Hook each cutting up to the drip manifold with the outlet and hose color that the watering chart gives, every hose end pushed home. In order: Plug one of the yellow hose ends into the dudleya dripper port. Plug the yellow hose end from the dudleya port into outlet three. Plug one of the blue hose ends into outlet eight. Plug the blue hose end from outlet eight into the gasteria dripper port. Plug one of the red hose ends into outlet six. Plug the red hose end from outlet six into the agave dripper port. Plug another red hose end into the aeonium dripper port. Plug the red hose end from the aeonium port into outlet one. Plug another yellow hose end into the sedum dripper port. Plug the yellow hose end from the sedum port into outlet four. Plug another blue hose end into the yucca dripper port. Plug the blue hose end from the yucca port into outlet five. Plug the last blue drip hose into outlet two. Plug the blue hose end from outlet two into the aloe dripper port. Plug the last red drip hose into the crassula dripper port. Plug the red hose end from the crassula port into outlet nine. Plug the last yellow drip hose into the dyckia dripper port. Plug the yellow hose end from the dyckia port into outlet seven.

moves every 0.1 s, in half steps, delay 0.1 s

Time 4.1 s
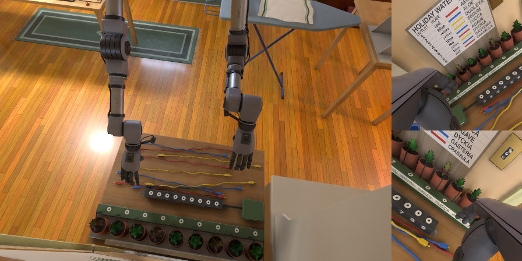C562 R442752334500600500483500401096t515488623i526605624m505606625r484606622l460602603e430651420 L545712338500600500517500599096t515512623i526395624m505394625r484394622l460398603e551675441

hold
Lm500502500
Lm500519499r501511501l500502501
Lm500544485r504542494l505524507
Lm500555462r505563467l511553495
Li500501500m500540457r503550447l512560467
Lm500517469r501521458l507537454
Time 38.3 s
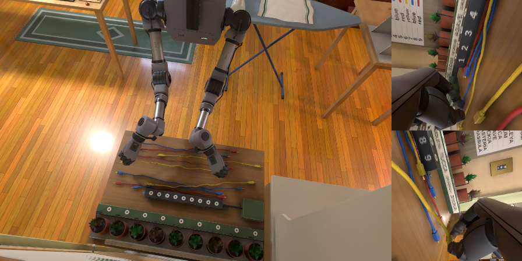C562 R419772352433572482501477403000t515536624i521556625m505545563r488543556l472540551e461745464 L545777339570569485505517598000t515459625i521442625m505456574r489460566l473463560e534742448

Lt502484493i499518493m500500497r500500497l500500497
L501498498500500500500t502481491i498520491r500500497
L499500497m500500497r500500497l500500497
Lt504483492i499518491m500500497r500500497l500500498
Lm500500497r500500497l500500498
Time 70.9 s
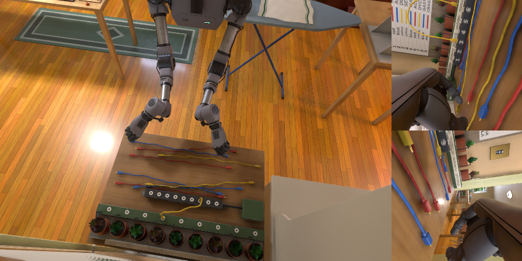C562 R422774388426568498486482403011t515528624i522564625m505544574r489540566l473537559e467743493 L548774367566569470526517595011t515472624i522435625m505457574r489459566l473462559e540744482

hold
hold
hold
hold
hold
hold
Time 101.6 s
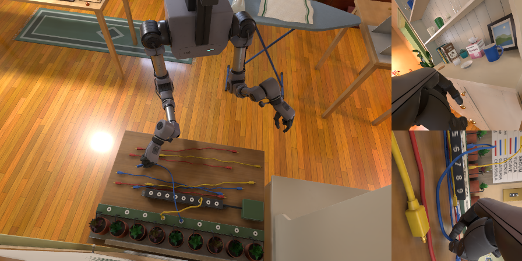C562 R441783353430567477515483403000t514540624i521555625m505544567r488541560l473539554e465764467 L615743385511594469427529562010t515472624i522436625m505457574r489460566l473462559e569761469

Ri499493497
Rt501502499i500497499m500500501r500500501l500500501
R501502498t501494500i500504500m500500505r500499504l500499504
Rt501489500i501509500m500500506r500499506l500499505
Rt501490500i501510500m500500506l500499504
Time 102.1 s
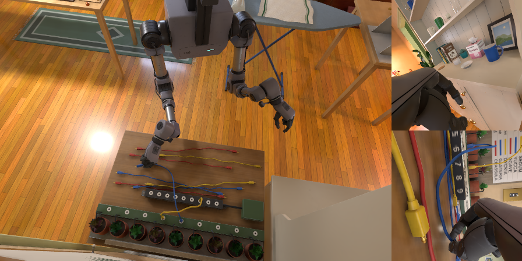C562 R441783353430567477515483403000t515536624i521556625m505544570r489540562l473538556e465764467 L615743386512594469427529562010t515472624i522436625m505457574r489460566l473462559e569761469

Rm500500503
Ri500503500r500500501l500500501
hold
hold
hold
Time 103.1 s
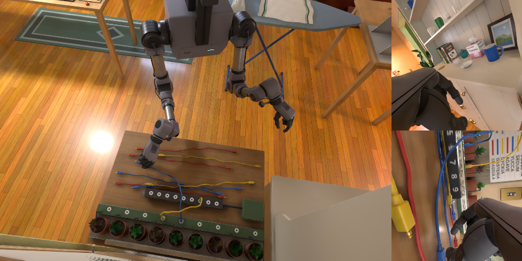C562 R439777353430567477515482403012t515528624i522565625m505544574r489540566l473538559e463764466 L615743385511594469427529562010t515472624i522436625m505457574r489460566l473462559e569761469

R491478500
R497492501
hold
R500500500
R500500500500502500500
R498500499501512503500
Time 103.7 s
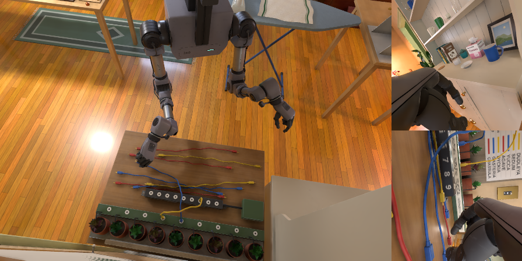C562 R437774353430567477515483403012t515528624i522565625m505544574r489540566l473538559e462764465 L615743386512594469427529562010t515472624i522436625m505457574r489460566l473462559e569761469

R497502501500524504500
R497504501501538507500
R495506502502548510500
R493504501502550510500
R493504501500546509500
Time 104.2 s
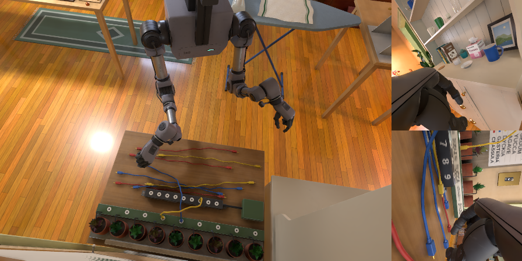C562 R436775355422563500486483402012t515528624i522565625m505544574r489540566l473538559e469762455 L615743386512594469427529562010t515472624i522436625m505457574r489460566l473462559e569761469

R495502502501536507500
R496502503502526505500
R499502502501514503500
R500500500
hold
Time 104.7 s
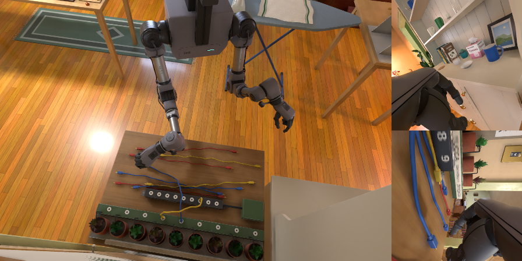C562 R435775356422559520463482409012t515528624i522565625m505544574r489540566l473538559e470760447 L615743385512594469427529562010t515472624i522436625m505457574r489460566l473462559e569761469

hold
R498514499
R496528500
R495532502
R497530501
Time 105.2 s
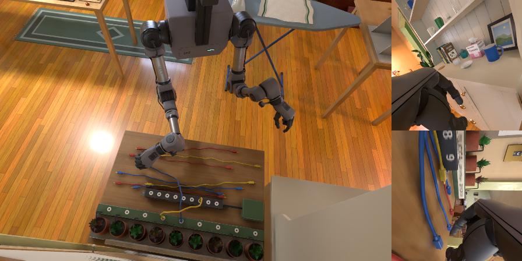C562 R434780356422559520463482409012t515528624i522565625m505544574r489540566l473538559e469760448 L615743386511594469427529562010t515472624i522436625m505457574r489460566l473462559e569761469

R501526498
R501520498
hold
hold
hold
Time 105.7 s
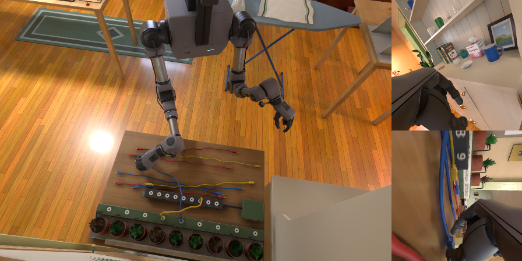C562 R434784356422559520463482409012t515528624i522565625m505544574r489540566l473538559e469760448 L615743385511594469427529562010t515472624i522436625m505457574r489460566l473462559e569761469

R500500500t500502500i500498500
R500502500t500504500i500496500
hold
Rt500503500i500496500
Rt500503500i500496500
R498498499t500503500i500496500
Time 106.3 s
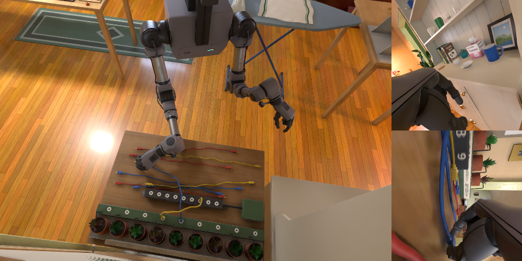C562 R434784356422559520463482409005t515532624i522560625m505544574r489540566l473538559e469760448 L615743385511594469427529562010t515472624i522436625m505457574r489460566l473462559e569761469

R499496502t500503500i500496500
R500494500t500503500i500496500
R502496501t500503499i500496498
Rt501511496i499488495m500500497r500500498l500500498
Rt502519492i498482491r500500497
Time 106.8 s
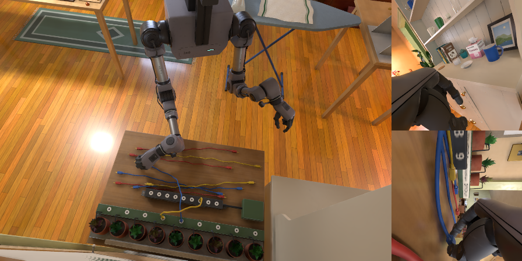C562 R434783356422559520463482409001t515534624i521556625m505544574r489540566l473538559e469760448 L615743385511594469427529562010t515472624i522436625m505457574r489460566l473462559e569761469

Rt503521492i498481491m500500497r500500497l500500497
R500496500i498480491m500500497r500500497
R499478497501500498500m500500497r500500497l500500498
R500460496501498494500t506519493m500500497r500500497l500500498
R504454493500496482500m500500497r500500497l500500498
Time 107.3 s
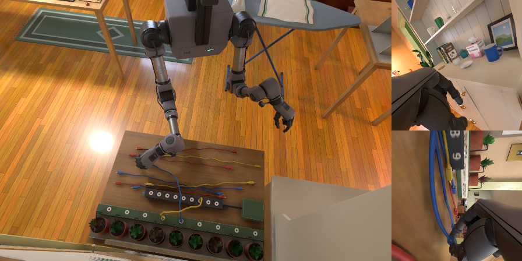C562 R434780356423560520463483409000t512536623i521555625m505544569r489540561l473538556e469760448 L615743386511594469427529562010t515472624i522436625m505457574r489460566l473462559e569761469

R507460490501494471500
R509468487502492465500t507520492m500500497r500501497l500501498
R508472484502492465500
R508474484503492463500m500500497l500501498
R508474484503492459500i498480490m500501498r500501499l500501498
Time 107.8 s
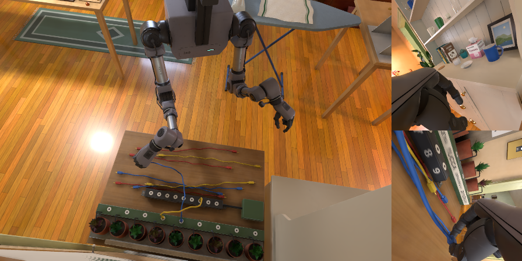C562 R437771352443581517467496406000t513536623i521556625m505544564r488541557l473539552e467758442 L615743385511594469427529562010t515472624i522436625m505457574r489460566l473462559e569761469

R508472480504490453500
R510470476503488445500
R513466471504486437500
R514464469505484430500
R514464469506482429500
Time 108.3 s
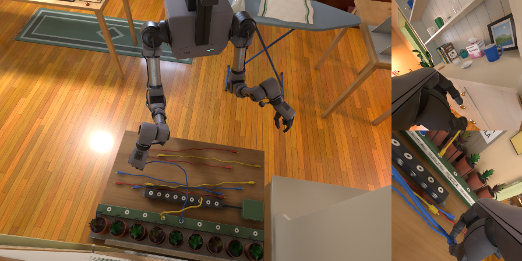C562 R442764345489598516481514403000t513536623i521555625m505545563r488542556l472540551e450754431 L615743385511594469427529562010t515472624i522436625m505457574r489460566l473462559e569761469

R513466471506484429500
R514468469505484426500
R516472470505486426500t507520493r500501500l500501500
R514474473505488433500
R512478477504490444500
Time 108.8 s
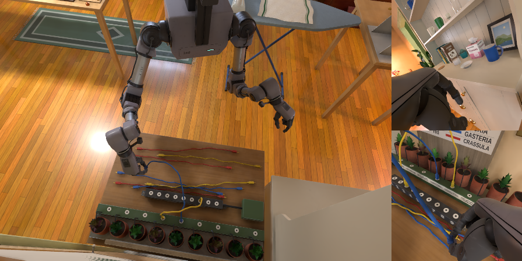C562 R449756338545586524508523403000t513536623i521555625m505545563r488543556l472540551e421742425 L615743385511594469427529562010t515472624i522436625m505457574r489460566l473462559e569761469

R507484481502494456500
R503490486501496467500
R500496491500498482500
hold
Rt507520492
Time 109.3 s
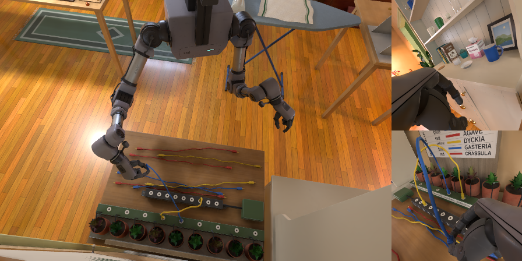C562 R450752335563572528518521404000t514536624i521555625m505545563r488543556l472540551e415737424 L615743385511594469427529562010t515472624i522436625m505457574r489460566l473462559e569761469

hold
hold
hold
hold
hold
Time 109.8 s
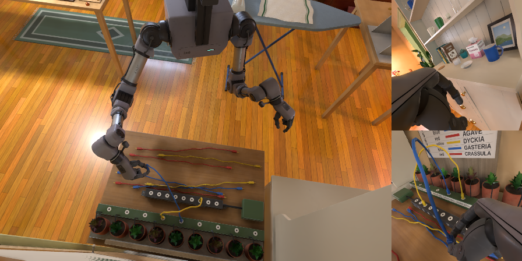C562 R450752335563572528518521404000t515536624i521556625m505545563r488543556l472540551e415737424 L615743385512594469427529562010t515472624i522436625m505457574r489460566l473462559e569761469

R501512480500510500500
R502524458500520500500
R506536436500530500500
R509544421500536500500
R518546430500536500500
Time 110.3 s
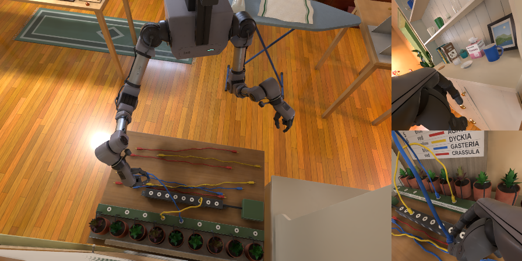C562 R451758325567572517502521402000t515536624i521556625m505545563r488543556l472540551e421739421 L615743385512594469427529562010t515472624i522436625m505457574r489460566l473462559e569761469

R523544447500530500500
R519532467499520502500
R510520480
hold
hold
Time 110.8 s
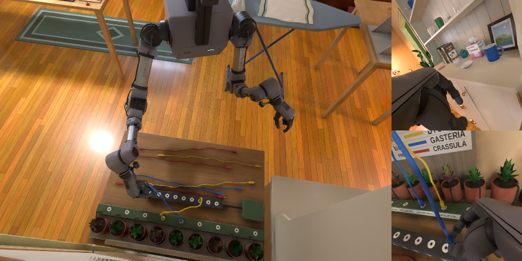C562 R455766314569572505485521404000t515536624i521556625m505545563r488543556l472540551e433740416 L615743385512594469427529562010t515472624i522436625m505457574r489460566l473462559e569761469

R502500501500502500500
hold
hold
hold
hold
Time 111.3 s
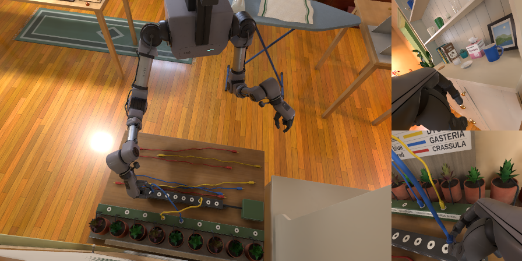C562 R455766314569572504484521404000t515536624i521556625m505545563r488543556l472540551e434740416 L615743385511594469427529562010t515472624i522436625m505457574r489460566l473462559e569761469

R514506498500500496500
R529512497499502493500
R530516498499502493500
R523518499499502493500
R512518499
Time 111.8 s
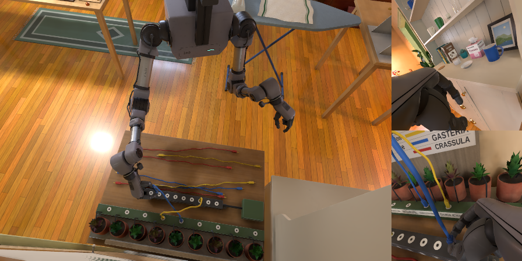C562 R461769313572569503484522404000t515536624i521556625m505545563r488543556l472540551e436742417 L616743386512594469427529562010t515472624i522436625m505457574r489460566l473462559e569761469

R504516500
R502514501
R500514500
R499512502
R499512502
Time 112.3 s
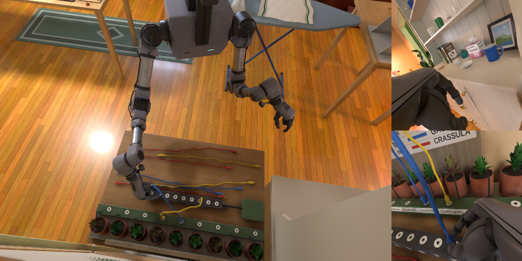C562 R462773313573568503484522404000t515536624i521555625m505545563r488543556l472540551e437742417 L615743385511594469427529562010t515472624i522436625m505457574r489460566l473462559e569761469

hold
hold
hold
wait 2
R501508503
R501514503
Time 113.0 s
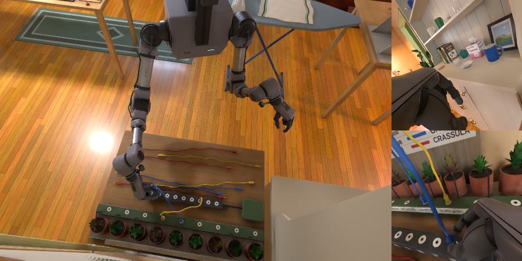C562 R462774313573568503484521404000t515535624i521555625m505545563r488543556l472540551e437743417 L615743385511594469427529562010t515472624i522436625m505457574r489460566l473462559e569761469

R503516504
R502514505
R503516506
R503516508
R503516508
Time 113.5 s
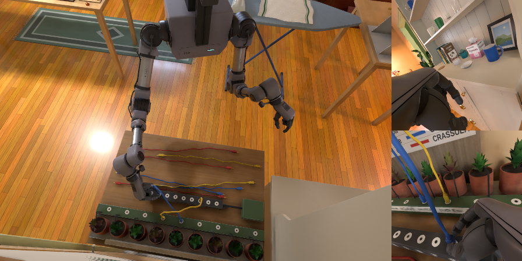C562 R462775313573568502484521404000t517535624i521555625m505545563r488543556l472540551e438743418 L615743385511594469427529562010t515472624i522436625m505457574r489460566l473462559e569761469

R503516508
R503518508i498482491
hold
R503514506
R503516506
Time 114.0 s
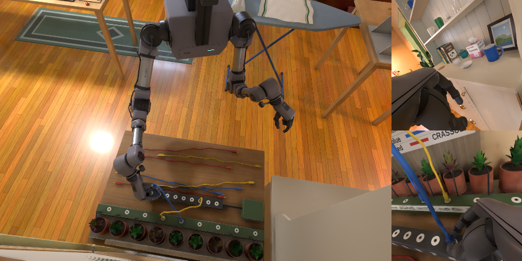C562 R462776313573568502484521404000t517535624i521555624m505545563r488543556l472540551e438743418 L615743385511594469427529562010t515472624i522436625m505457574r489460566l473462559e569761469

hold
R503518506
hold
Rt503522492
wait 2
R503512508t501511496i499491496
R503510508t501500500i500500501
R503508506t500499500i500501500
R501506507
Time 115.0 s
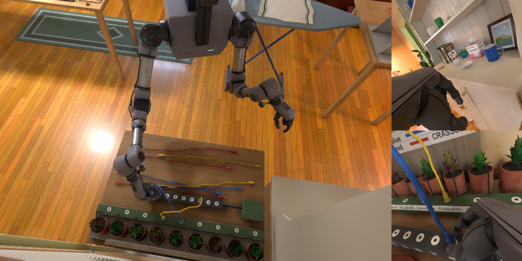C562 R462776313573568503484521404003t517533624i521557625m505545563r488543556l472540551e438743418 L615743385511594469427529562010t515472624i522436625m505457574r489460566l473462559e569761469

R488496510t500499500i500500499
R472482515t500498500
R458464532t500495500i500501499m500500501
R452450554i500502499m500499505r500498504l500498504
R455446565t499497500m500500506r500499505l500499504
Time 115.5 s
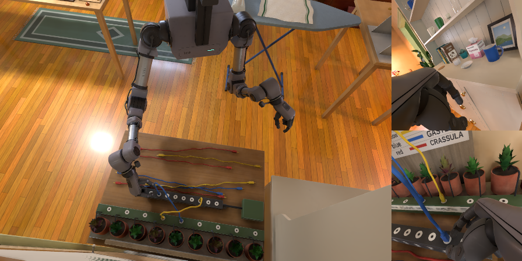C562 R454769320573568503483522404008t516529624i522560624m505544565r488542557l472540552e428745424 L615743385511594469427529562010t515472624i522436625m505457574r489460566l473462559e569761469

R461448563i500504501m500500506r500499505l500499504
R472456551m500500506r500499505l500499504
R480470535m500499505r500499505l500499504
R491482518l500499503
R497494505
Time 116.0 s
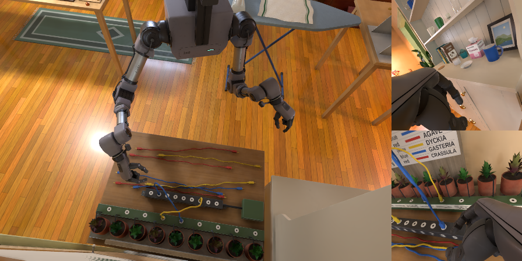C562 R447760331573568503483522404011t516528624i522564625m505543573r489540565l473538558e414743434 L615743386511594469427529562010t515472624i522436625m505457574r489460566l473462559e569761469

hold
hold
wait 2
B497500499
B488499495
B475498489
